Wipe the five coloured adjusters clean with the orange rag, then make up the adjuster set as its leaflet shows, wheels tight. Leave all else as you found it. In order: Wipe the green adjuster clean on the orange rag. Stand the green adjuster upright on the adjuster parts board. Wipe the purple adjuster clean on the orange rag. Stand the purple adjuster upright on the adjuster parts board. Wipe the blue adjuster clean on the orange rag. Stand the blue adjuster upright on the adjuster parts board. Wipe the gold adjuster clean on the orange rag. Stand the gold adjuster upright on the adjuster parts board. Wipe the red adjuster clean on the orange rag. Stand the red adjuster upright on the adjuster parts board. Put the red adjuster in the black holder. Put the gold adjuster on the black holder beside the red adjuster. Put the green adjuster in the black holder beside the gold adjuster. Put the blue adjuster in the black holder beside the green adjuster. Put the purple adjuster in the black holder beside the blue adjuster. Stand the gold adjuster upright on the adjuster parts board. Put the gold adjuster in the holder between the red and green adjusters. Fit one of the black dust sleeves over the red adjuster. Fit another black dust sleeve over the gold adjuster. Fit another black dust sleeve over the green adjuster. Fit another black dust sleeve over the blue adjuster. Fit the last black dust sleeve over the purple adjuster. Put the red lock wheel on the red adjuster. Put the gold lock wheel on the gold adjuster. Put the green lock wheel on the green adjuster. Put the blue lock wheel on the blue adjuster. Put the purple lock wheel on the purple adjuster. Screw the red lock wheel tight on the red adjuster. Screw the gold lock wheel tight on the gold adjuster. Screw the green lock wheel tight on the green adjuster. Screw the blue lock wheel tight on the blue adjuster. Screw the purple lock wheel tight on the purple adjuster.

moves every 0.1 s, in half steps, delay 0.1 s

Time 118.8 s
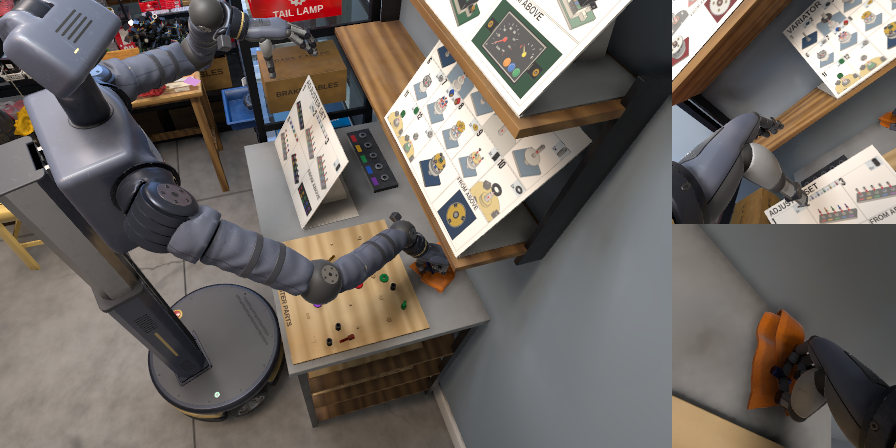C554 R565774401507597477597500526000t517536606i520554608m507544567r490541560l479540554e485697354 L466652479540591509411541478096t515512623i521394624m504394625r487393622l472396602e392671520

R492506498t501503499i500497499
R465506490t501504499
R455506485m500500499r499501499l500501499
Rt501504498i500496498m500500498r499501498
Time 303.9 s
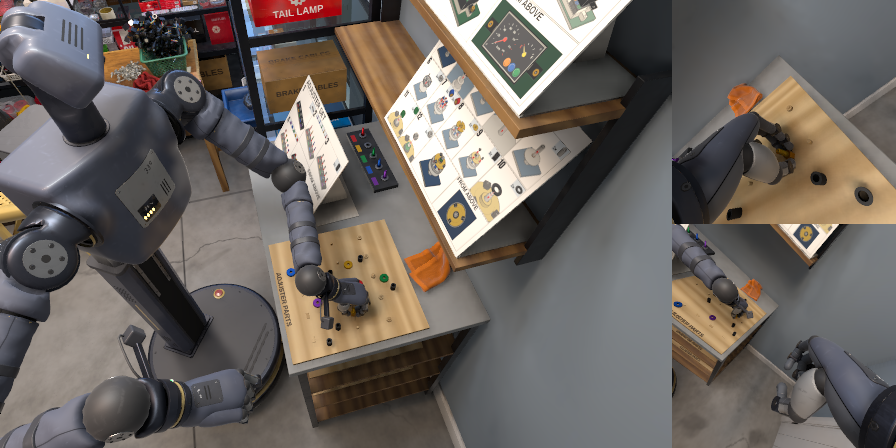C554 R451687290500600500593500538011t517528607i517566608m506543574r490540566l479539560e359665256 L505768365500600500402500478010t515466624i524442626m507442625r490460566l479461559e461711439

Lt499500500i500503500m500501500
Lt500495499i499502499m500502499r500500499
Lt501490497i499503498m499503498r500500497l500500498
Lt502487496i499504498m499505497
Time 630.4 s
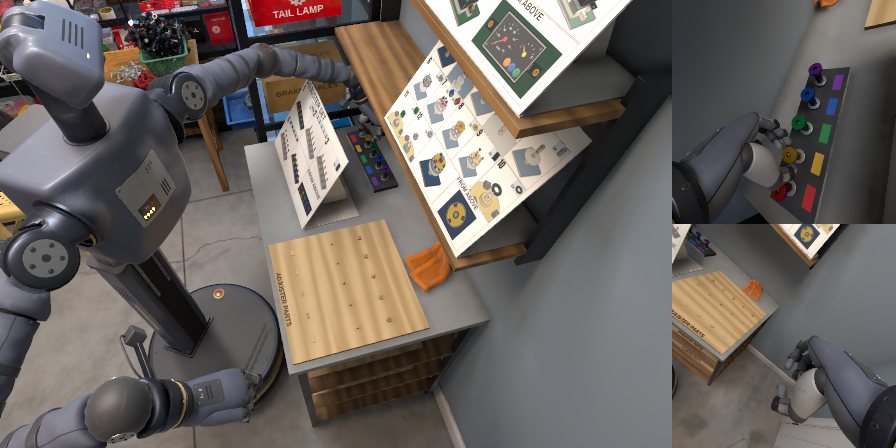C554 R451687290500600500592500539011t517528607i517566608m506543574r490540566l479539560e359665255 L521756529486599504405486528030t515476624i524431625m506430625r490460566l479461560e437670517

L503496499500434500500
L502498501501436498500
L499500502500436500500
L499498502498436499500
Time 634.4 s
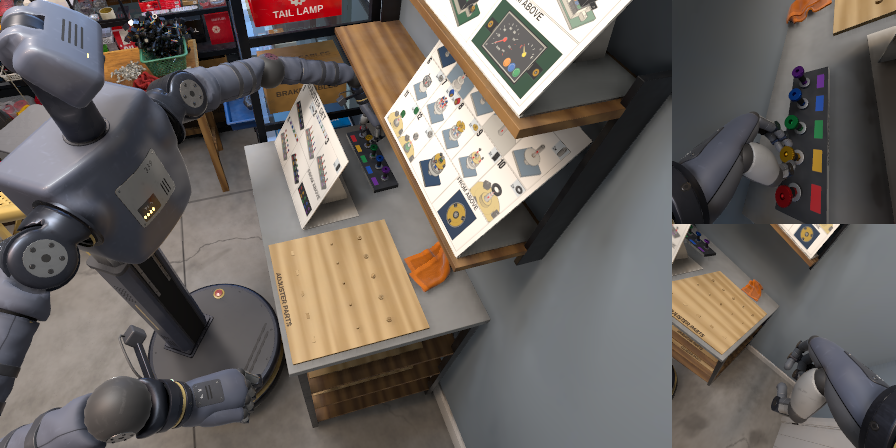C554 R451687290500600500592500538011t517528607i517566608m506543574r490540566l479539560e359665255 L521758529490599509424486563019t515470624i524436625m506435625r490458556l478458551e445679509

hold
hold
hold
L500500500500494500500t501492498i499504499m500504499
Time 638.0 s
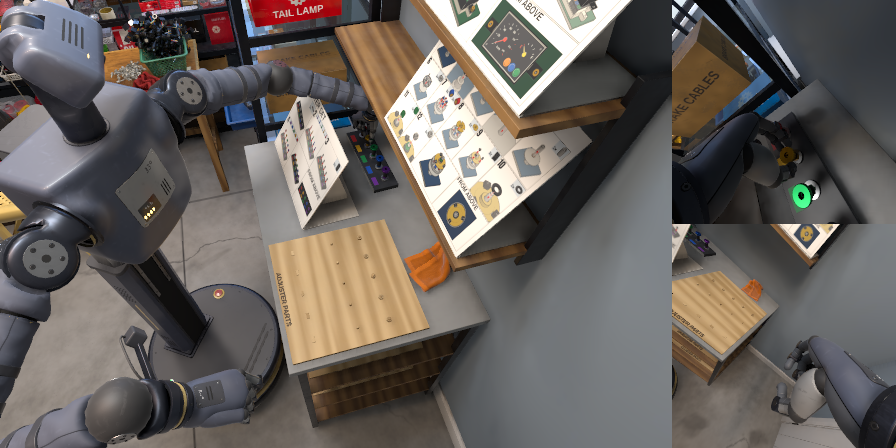C554 R451687290500600501592500539011t517528607i517566608m506543574r490540566l479539560e359665255 L521758530501599486511486402022t515473624i523435625m506435625r490460566l479461559e447679508

L503498499500608500500t502476492i499512496m499510495r500500497l501500497
L503498499500608500500m499510496
L503498497498608499500t502479493i498512496m500511496r500500497l501499497
L501498496498598499500t502482494m500510497r500500497
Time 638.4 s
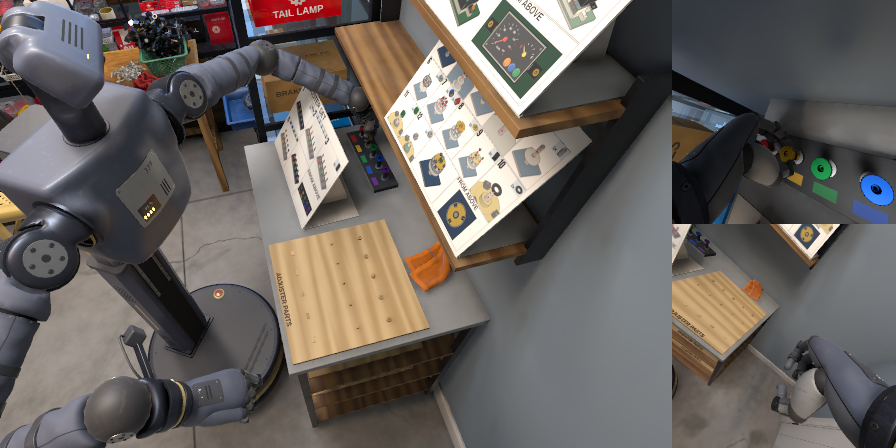C554 R451687290500600501592500539011t517528607i517566608m506543574r490540566l479539560e359666255 L521758529490599489438485423018t515469623i524436625m506436624r491460563l479461556e438669516

L501498498499586497500t501484495i498510497m500508497l500500498
L501500498499576497500t501486496i499508498m500507498r499500497l500500498
L501500498501568498500t501488496i499507498m500505498l500500498
L501498498500562500500t500490498i499506499m501504499r500499497l500499498
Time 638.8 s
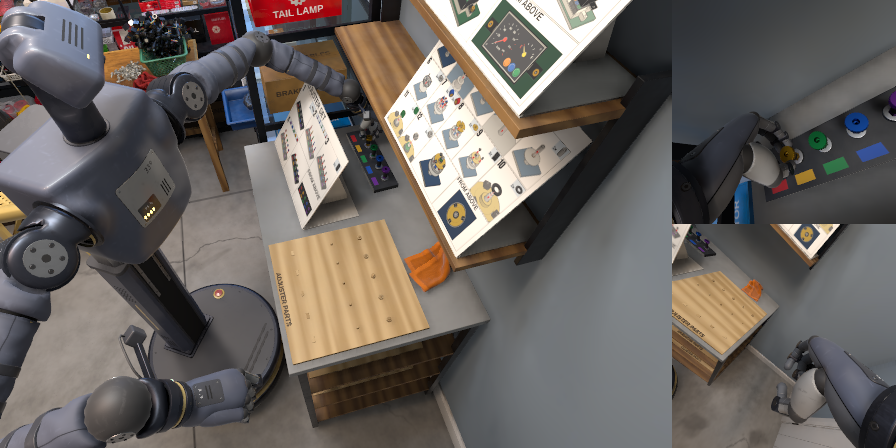C554 R451687290500600501592500538011t517528607i517566608m506543574r490540566l479539560e359666255 L521758529487599496406486470019t515470624i524436625m506436625r490460559l479460554e436666518

L501500498500560500500t500492498i499506498l500499498
L501500498498562499500t500495499i499505499m500502500r500499498
L501500498500566500500i499504499r499499499l500499499
L501500498500570500500t500496499i499503499
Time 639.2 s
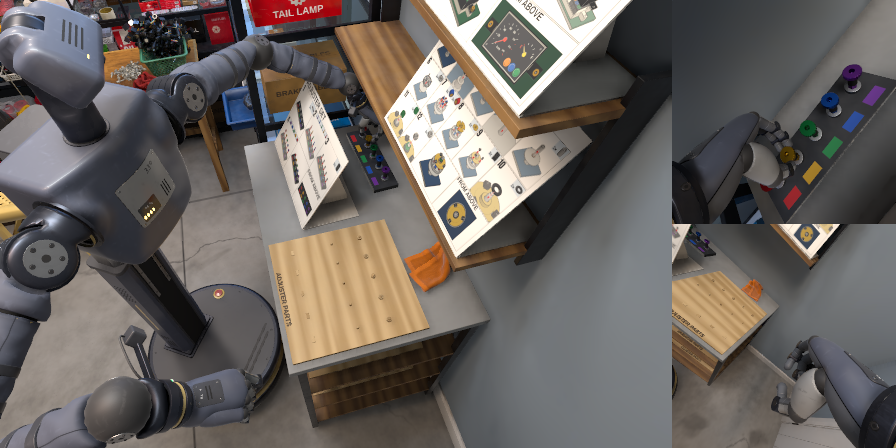C554 R451687290500600501592500538011t517528607i517566608m506543574r490540566l479539560e359666255 L521758529486599502402486514020t515471624i524436625m506436625r490459557l478459552e437671517

L499500497500582500500t500495499r500499500
L498500499500588500500
L499500497500560500500t501494498i499504499
L499500497500524500500t501493498
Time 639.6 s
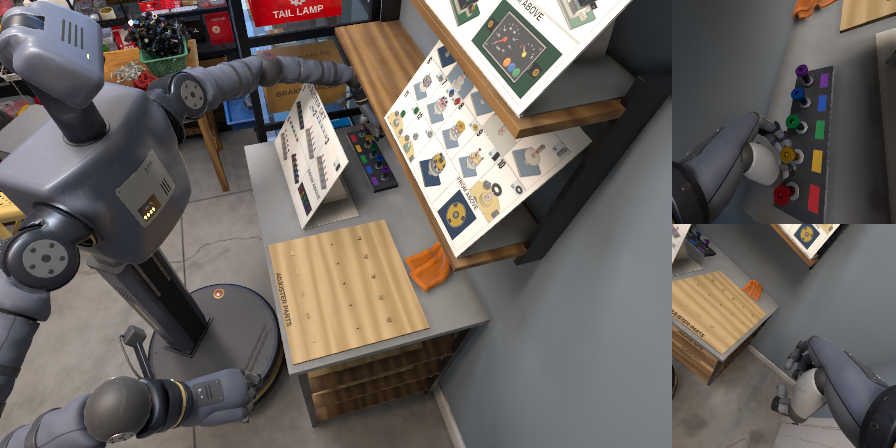C554 R451687290500600500592500538011t517528607i517566608m506543574r490540566l479539560e359666255 L521758529489599508423486562020t515471624i523436625m506436625r490458557l478458551e444680510

Li500505499m501503499
Lt500493499
Lt500492499m500504499
Li499505499r500499499
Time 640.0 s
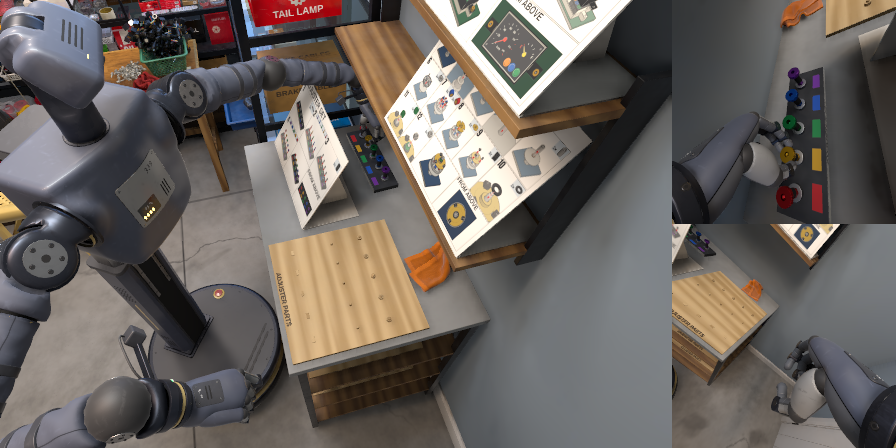C554 R451687290500600500592500538011t517528607i517566608m506543574r490540566l479539560e359666255 L521758529490599509424486564020t515471624i524437625m506436625r490458557l478458551e445680509

Lt500493498i499504499m500503499
Lt500495498i499503499m500502499r499500500
L500500500500496500500t500498500i500501500m500501500r500501500
L500500500500488500500t500500501i500499500m500499500
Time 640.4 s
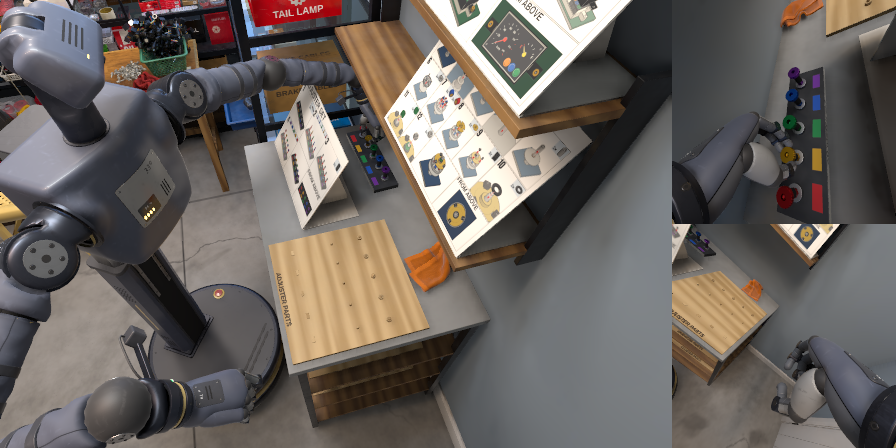C554 R451687290500600500592500538011t517528607i517566608m506543574r490540566l479539560e359666255 L521758529489599509423486563020t515472624i524437625m506436625r490458557l478458551e445680509

L501496503502462501500t500502500i500498500m500498500
L501490503500432500500t500503500i500497500m500497500
L499488502498420499500t500504500i500496500m500496500
L500488500498424499500t500502500i500496500r500500502l500501501
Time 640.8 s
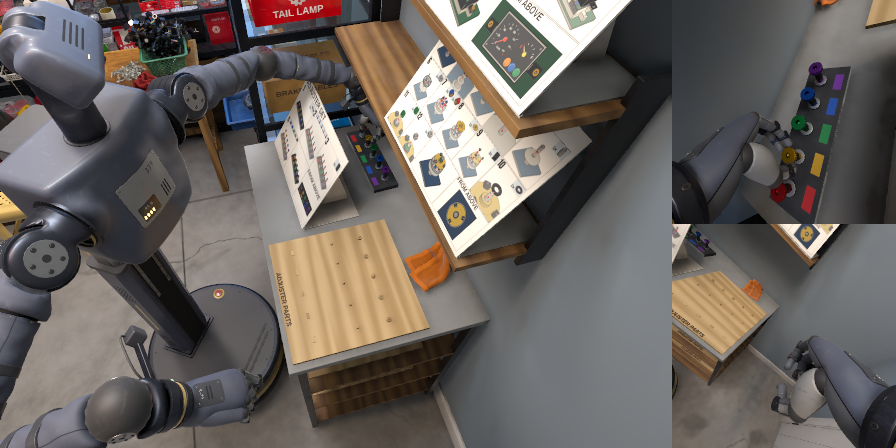C554 R451687290500600501592500539011t517528607i517566608m506543574r490540566l479539560e359666255 L521757529486599504405486527027t515475625i524433626m506433625r490458556l478458551e437672516

L500492500500430500500r500500504l500501504
L502496501500434500500m500499500r500501503l500501503
L502500501500436500500r500501506l501501506
L500500500500434500500
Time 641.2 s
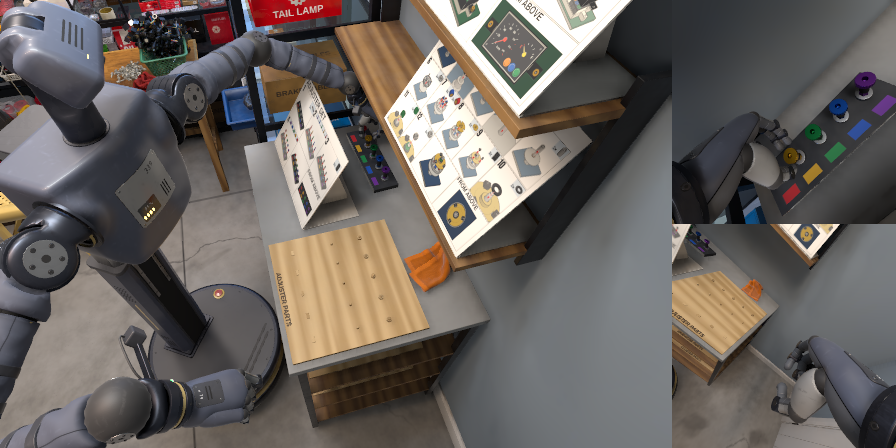C554 R451687290500600501592500538011t517528607i517566608m506543574r490540566l479539560e359666255 L521756529486599497403485479030t515476625i524431625m506431625r490459561l478460555e435666518

L499500502500430500500r500501505l501501504
L499498504501424498500r500500502
L499500502501418498500r500500502
L499500502500408500500
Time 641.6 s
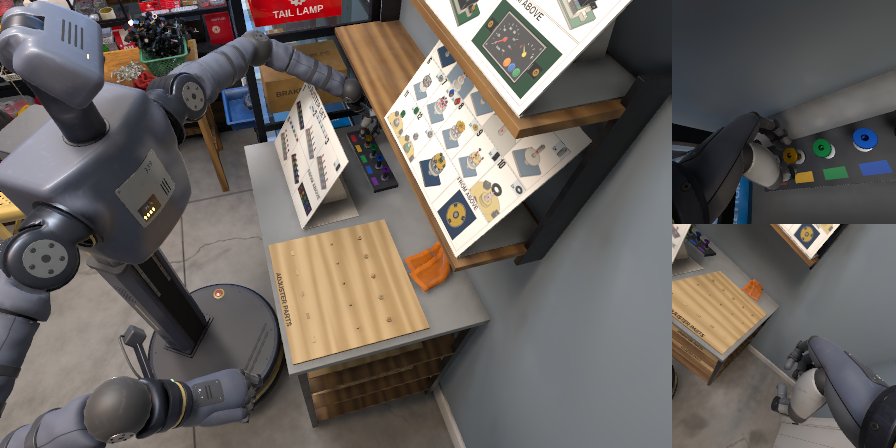C554 R451687290500600500592500538011t517528607i517566608m506543574r490540566l479539560e359666255 L521756529490599490428486432030t515476625i524431625m506431625r490460566l479461559e436667518

L499502502500398500500
L499502502500394500500
L496508500500392500500
L496512499499390502500
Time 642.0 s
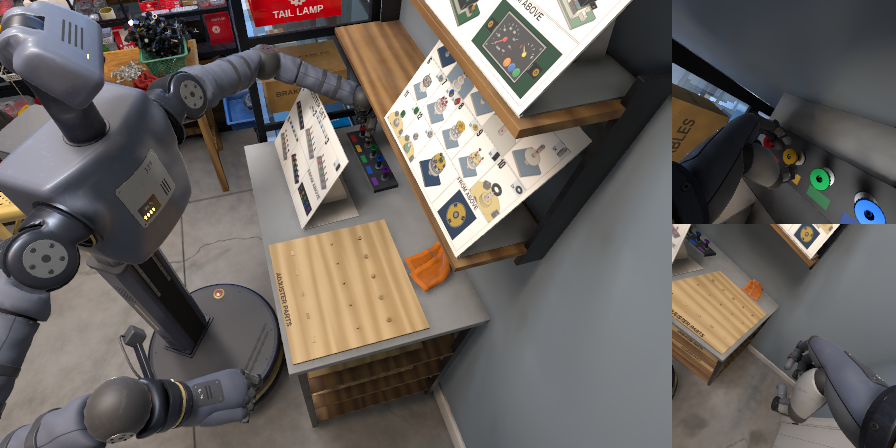C554 R451687290500600500592500538011t517528607i517566608m506543574r490540566l479539560e359666255 L521756530500599486495486401030t515476625i524431625m506431625r490460566l479461559e443677511

L497514497499396502500e564542436
L498510495499432502500
L497504497499472502500
hold
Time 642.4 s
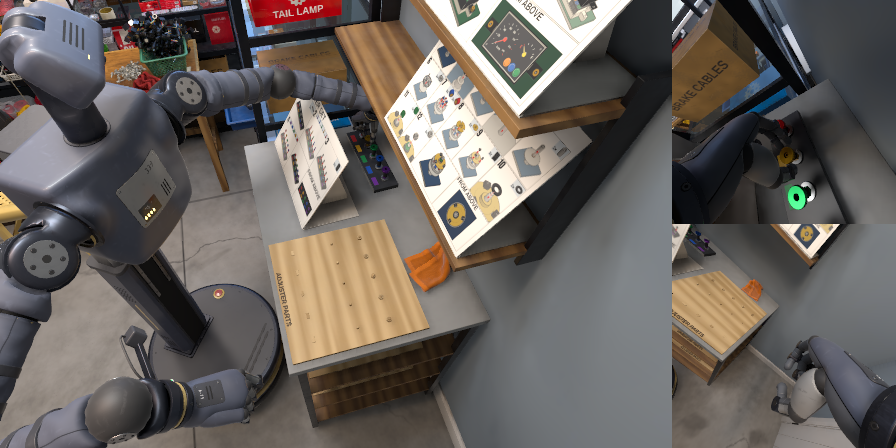C554 R451687290500600500592500538011t517528607i517566608m506543574r490540566l479539560e359666255 L521758530506599487544486411030t515476625i524431625m506431625r490459566l479461559e452683502

hold
L500500500500504500500t500496500i500504500m500503500
L503500499500516500500t500495500i500506500m500505500
L504500501500554500500t500498500i499501500m500501500
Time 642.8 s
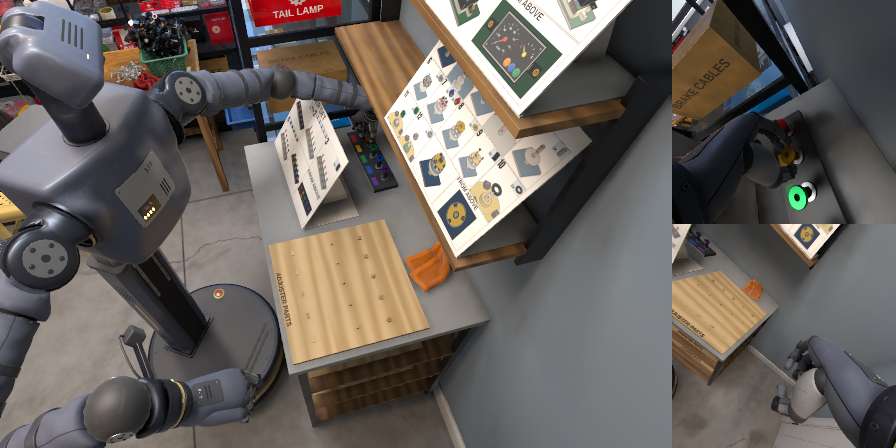C554 R451687290500600501592500539011t517528607i517566608m506543574r490540566l479539560e359666255 L521758530505599487540486409024t515473625i524434626m506433625r490459566l479461559e452682503

L503500503500590500500t501490498i499504499m500504499r500500499l500500499
L499500502500590500500t501484496i499507498m500507498r500500497l500500497
L498498499498574499500t501483495i499508498m500508497
L501500498498564499500t501486496m500508497r500500497
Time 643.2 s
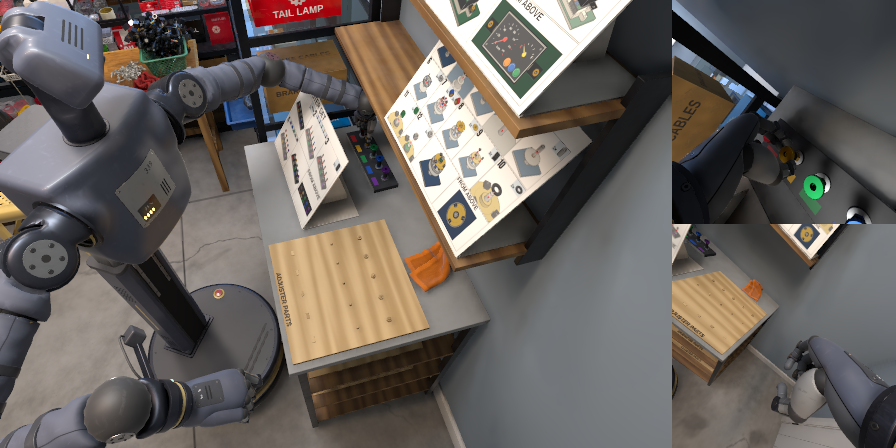C554 R451687290500600501592500539011t517528607i517566608m506543574r490540566l479539560e359666255 L521758530497599486482486403019t516469624i524436625m506434625r490460564l479461557e443676512

L503500497500562500500t500488496r500500497l501499498
L503498499501562498500t500490497i499506499m500506498l501499498
L501498498499562497500t500491497i499505499r500500497l501499498
L501500498498560499500r499500497l500500498
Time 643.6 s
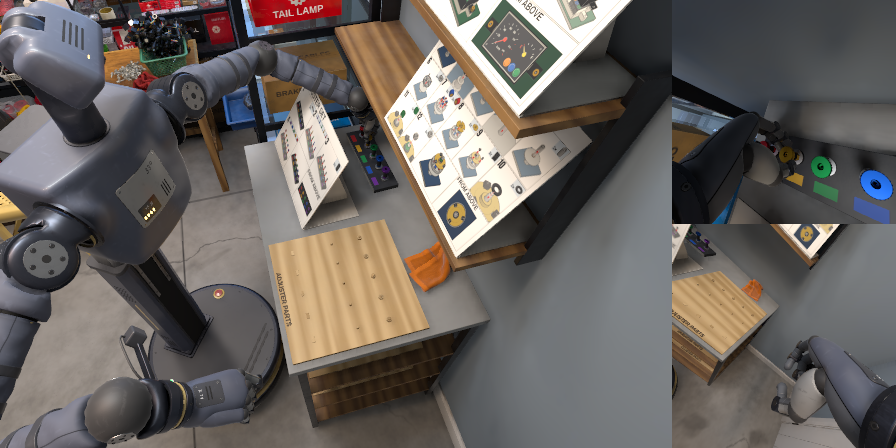C554 R451687290500600501592500539011t517528607i517566608m506543574r490540566l479539560e359666255 L521758529492599489441486421020t516470624i523436625m506435625r491460561l479460555e438671516

L501500498500560500500t499491498i500504499l500500498
L501498498500562500500t498492498m500504499r500499497l500500498
L501498498500562500500r500499498l500499498
L500498500500560500500t497493498i500502499
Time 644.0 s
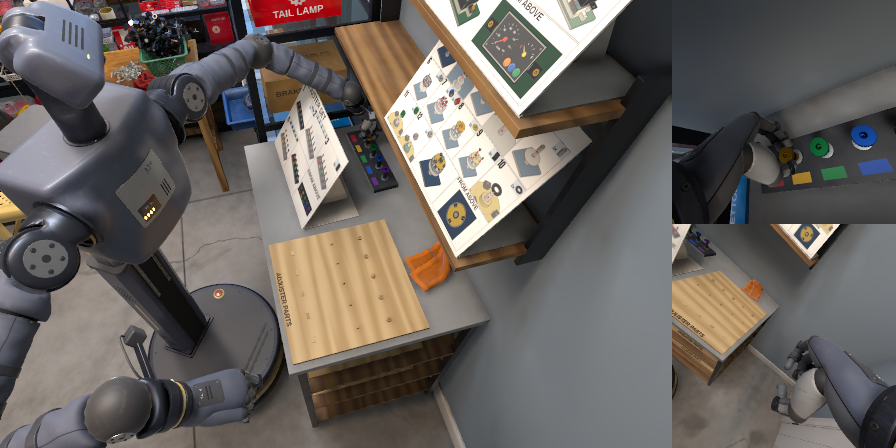C554 R451687290500600501592500539011t517528607i517566608m506543574r490540566l479539560e359666255 L521758529487599494412486454019t517470624i524437625m506435625r490459557l479460552e436668518

L500498500500562500500m500504499r500499499
L500500500498562499500t496494499i500501500m500503499
L501500498498562499500t497496499m500502499r500499501l500500501
L501500498500562500500r500500502l500500502
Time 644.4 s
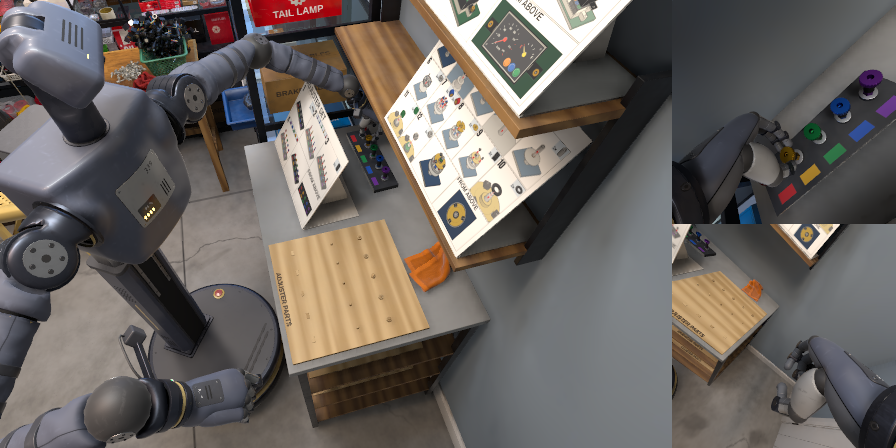C554 R451687290500600501592500539011t517528607i517566608m506543574r490540566l479539560e359666255 L521758529486599499401486497021t516471625i524436625m506435625r490458557l479459552e435669518

L499500497500562500500
L499500497500564500500i499500500r500500502l501501502
L499502497500564500500
L499502497500562500500
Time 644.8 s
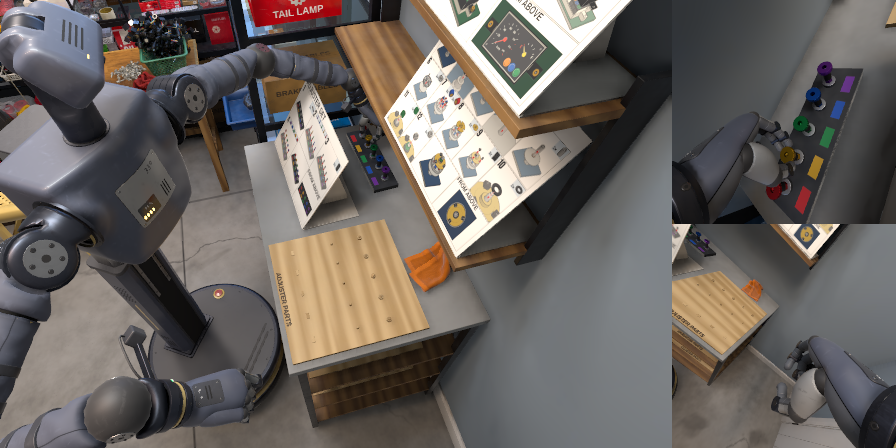C554 R451687290500600500592500539011t517528607i517566608m506543574r490540566l479539560e359666255 L521758529487599506410486540021t514471624i524435626m506435625r490458560l479460554e438677514

L499500497500558500500t500495499i500502499
L499500497500538500500
Lt500494498i500503499
Lt500493498m500503499
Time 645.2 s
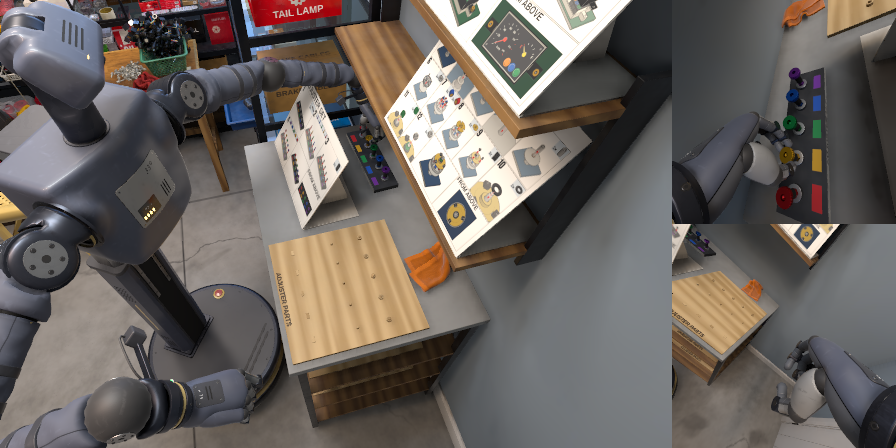C554 R451687290500600500592500538011t517528607i517566608m506543574r490540566l479539560e359666255 L521758529490599508424487564021t515471624i524436625m506435625r490458560l479460554e444681509

hold
Lt500495499r500500499
L500500500502494501500t500498500i500501500m500501500r500500499
L501500503502484501500t500501500i500499500m500499500r500500501
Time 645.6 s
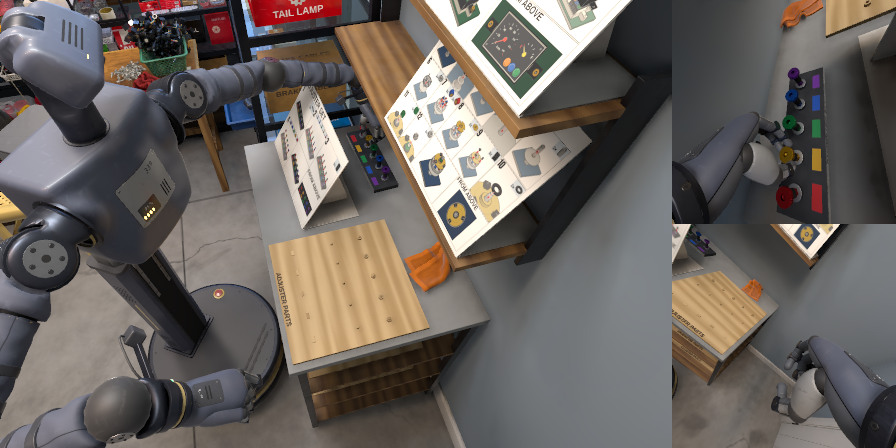C554 R451687290500600500592500538011t517528607i517566608m506543574r490540566l479539560e359666255 L521758529489599509423486562021t515471624i524436625m506435625r490458559l479460554e444681509

L500494504500456500500t500502500i500498500m500498500r500500501e467468531
L501490503500428500500t500503500i500496500m500496500
L497488501500420500500i500497500
L498490499498426499500t500502500m500499500r500501501l500500502
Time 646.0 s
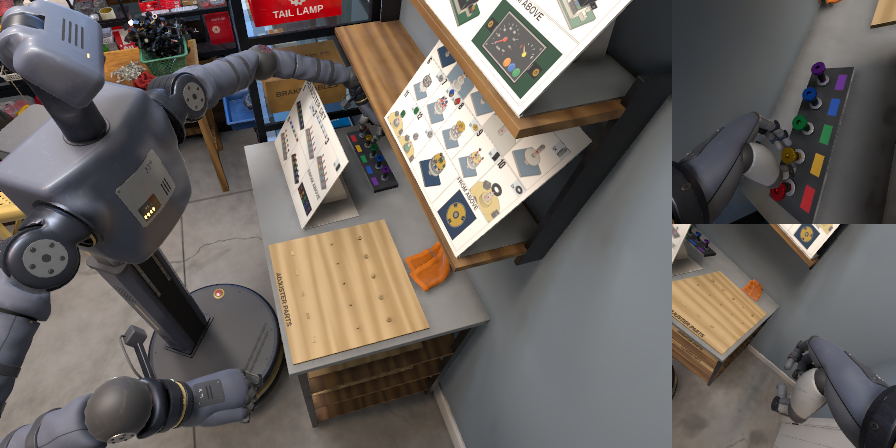C554 R451687290500600500592500539011t517528607i517566608m506543574r490540566l479539560e359665255 L521757529486599504404485524027t514474624i524432625m506431625r490458560l479460554e437672516

L502492501498432499500i500499500r500500502
L502496501500436500500
L502498501500436500500r499500502l500500502
L499502502501434498500t501501500r499500502
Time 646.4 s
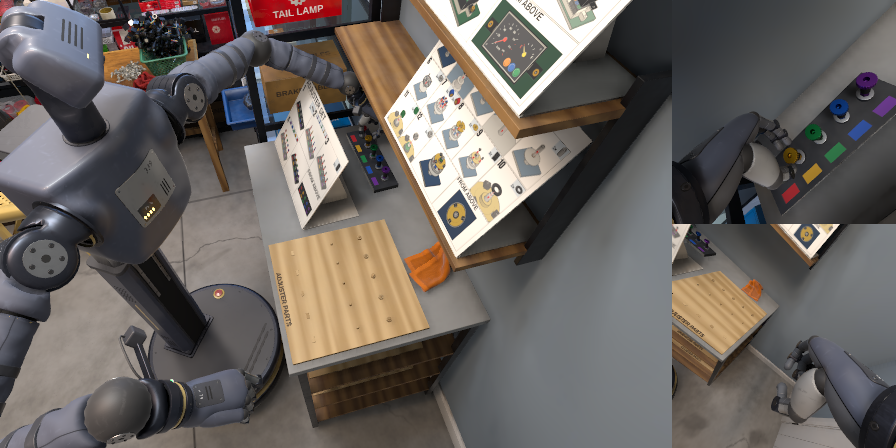C554 R451687290500600500592500538011t517528607i517566608m506543574r490540566l479539560e359665255 L521756529486599497404486477029t514475624i524431625m506431625r490458562l479460557e435666518

L499506502500432500500m500499500l500500502
L499508502500424500500r500500502
L499510502500412500500
L501510503501414498500l500501501e523528483
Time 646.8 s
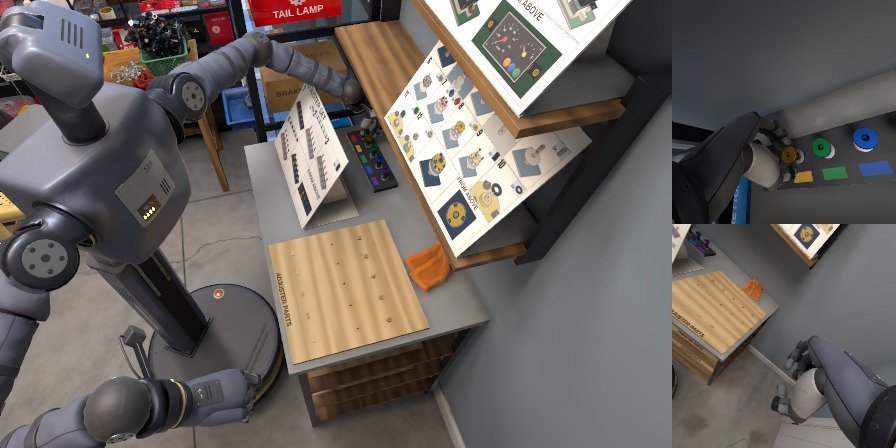C554 R451687290500600500592500538011t517528607i517566608m506543574r490540566l479539560e359665255 L521758529490599490430486430030t515476624i524431625m506430625r490459565l478460558e437668517

L502506501500448500500r500501501
L500502500500482500500
Lr500501501
hold
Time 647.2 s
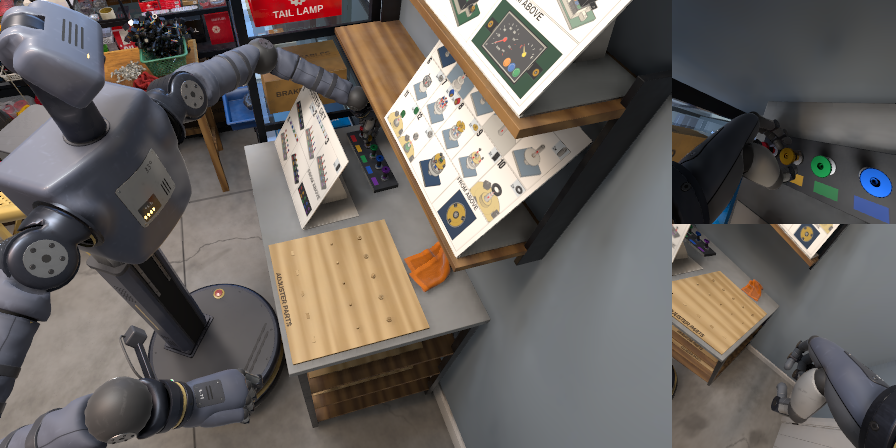C554 R451687290500600500592500539011t517528607i517566608m506543574r490540566l479539560e359665255 L521758530493599488448486415030t515476624i524431625m506430625r490460566l478461559e439671516

hold
hold
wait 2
L500500500500504500500t500495500i500505500m500505500
L500500500500512500500
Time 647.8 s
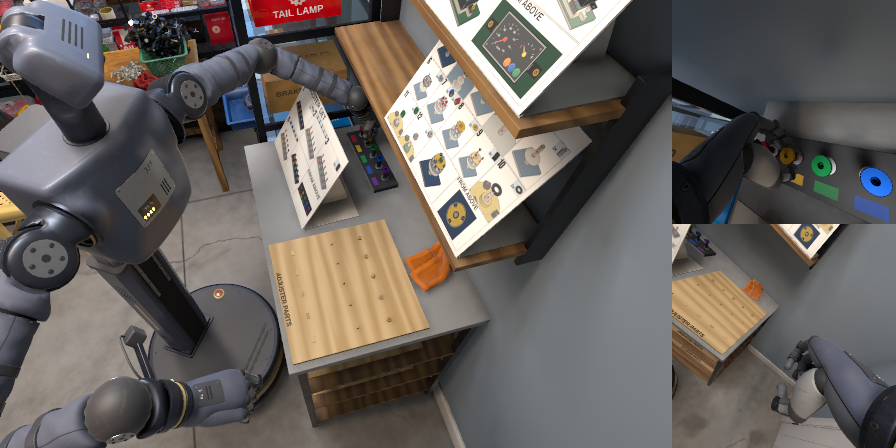C554 R451687290500600500592500538011t517528607i517566608m506543574r490540566l479539560e359665255 L521758530493599488448486416030t515476624i524431625m506430625r490460566l478461559e439671516

L500500500500532500500i500505500m500505500
L501500498500552500500t500495499i499502499m500503499
L500500500500562500500t501483495i498507498m500507497r500500497l501499498
L500498500500564500500t502473490i498511496m500511495
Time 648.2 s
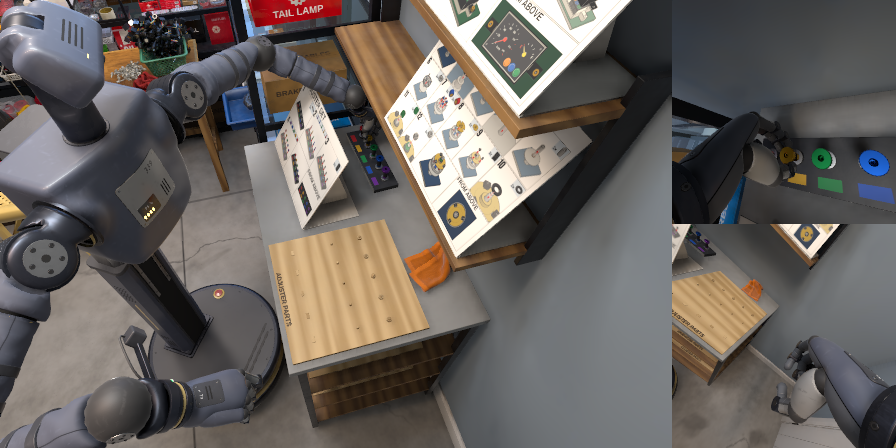C554 R451687290500600501592500539011t517528607i517566608m506543574r490540566l479539560e359665255 L521759529490599490427486433021t516472624i524436625m506435625r490460566l478461559e437668517

L500498500500566500500t501476491r500500497l501499497
L502498501500566500500t499478492i499512496r500500497
L502498501501564498500t497480493i499511497l500500498
L501498498499564497500t495482494i499509498m500509497r500500497l500500498
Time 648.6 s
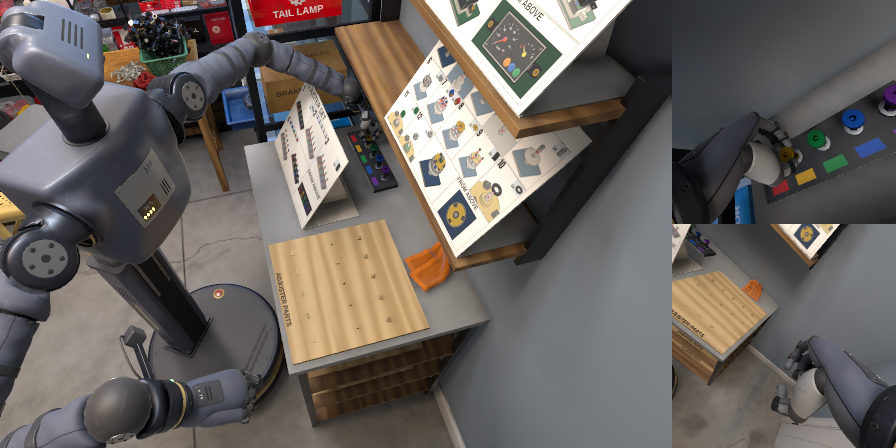C554 R451687290500600501592500538011t517528607i517566608m506543574r490540566l479539560e359665255 L521759529486599497404486474017t520469624i524438624m506436624r490460562l479460556e436667518

L500498500498564499500t494483494i499507498m500508497r500500497l500500498
L500498500500566500500t493484495i499505499m500507498l500499498
L501500498500566500500t492486495m500506498r500499497l500499498
L501500496498562499500t493487496l500499498
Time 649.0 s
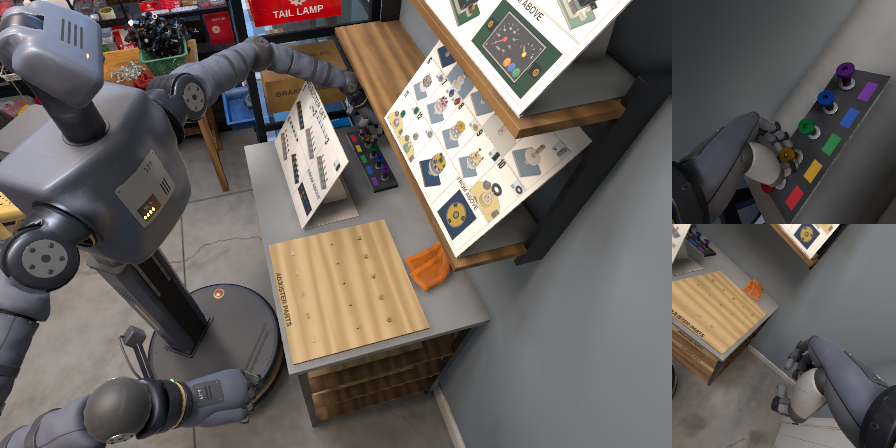C554 R451687290500600501592500539011t517528607i517566608m506543574r490540566l479539560e359665255 L521758530487599504403486520018t518470624i525436625m506436625r490460559l478459553e437673516

L500500496498530499500t495488497i498506498m500504499l500499498
L500500500500494500500t494489497r500499499
L499500502499486502500t494490497i499502499m500503499
L499500502499492502500t495491497r500499499
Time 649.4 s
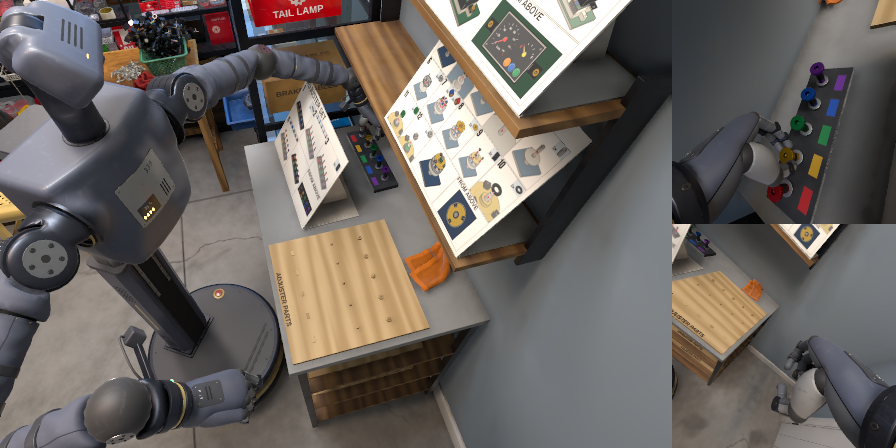C554 R451687290500600501592500539011t517528607i517566608m506543574r490540566l479539560e359665255 L521758529487599505407487534019t516471624i524438625m506436625r490459557l478458551e438674515

Lr500499499
Lt497490497m500505498
Lt498492497
Lt499497500i500501500m500502500
Lt500501500i500499500m500499500
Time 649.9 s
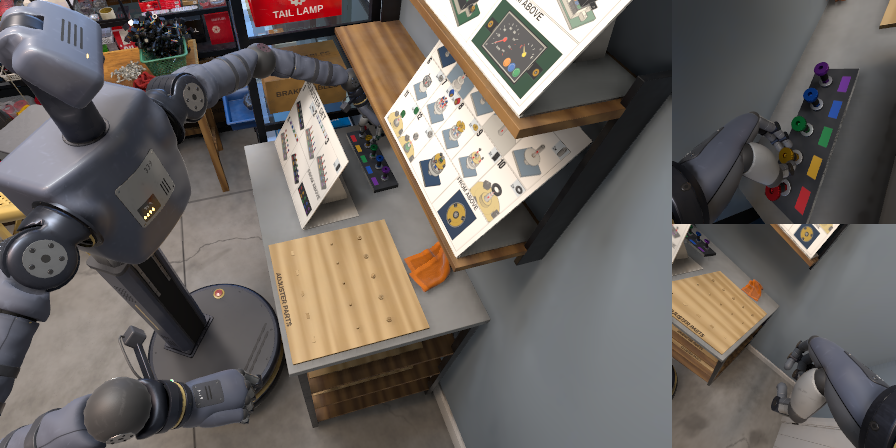C554 R451687290500600501592500538011t517528607i517566608m506543574r490540566l479539560e359665255 L521758529487599504406486532019t515471624i524437625m506435625r490458556l478458551e438674515

Lt500502500i500498500m500498500
Lt499503500i500496500m500496500
Lt499503500
hold
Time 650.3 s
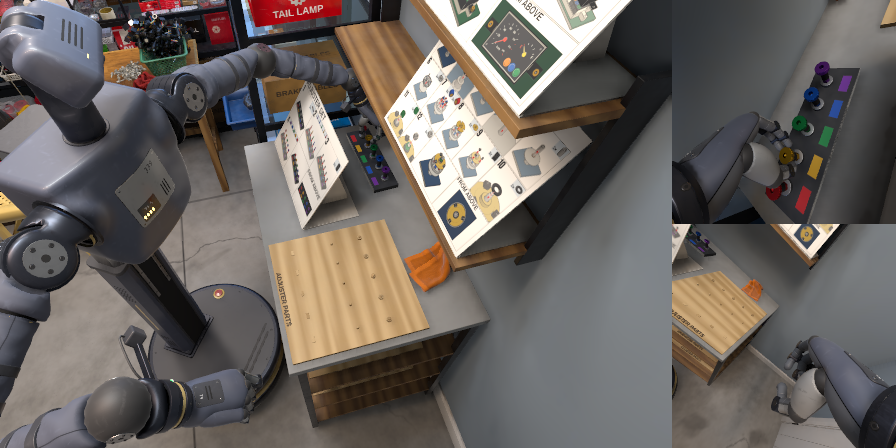C554 R451687290500600500592500538011t517528607i517566608m506543574r490540566l479539560e359665255 L521758529487599504406486532025t515473624i524434625m506432625r490458556l478458551e438674515

L501500498i500498500r500502504l501502502
Lt500501500i500498500r500501504l500501503
Lr500500505l501502506
Lr500501505
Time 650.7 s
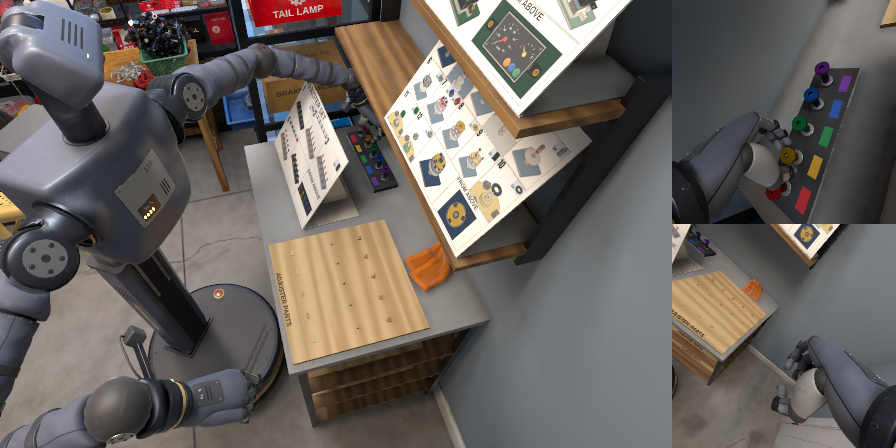C554 R451687290500600501592500539011t517528607i517566608m506543574r490540566l479539560e359665255 L521758529487599504406486532029t515475624i524432625m506431625r490459559l478460554e438674515

Lr500501505l500500503
Lr500501503l500500502
Lr500500502l500500502
hold
